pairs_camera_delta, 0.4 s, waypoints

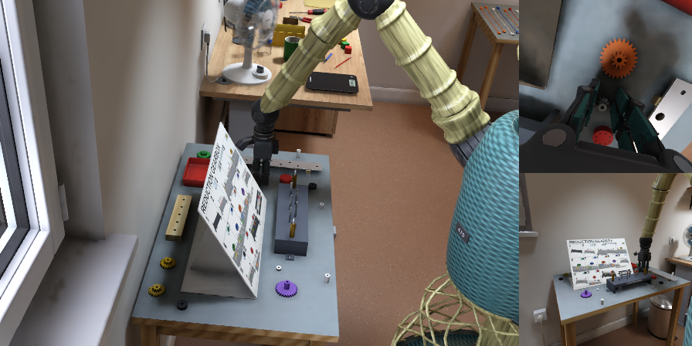R 3 11 1963, -6 83 55, -2 -55 83, 29. Camera 1123, 7 -83 -55

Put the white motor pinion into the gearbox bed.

position x=+0 y=+0 z=+0 rotation rx=+0.0 ry=+0.4 rz=+0.4 grip=-19
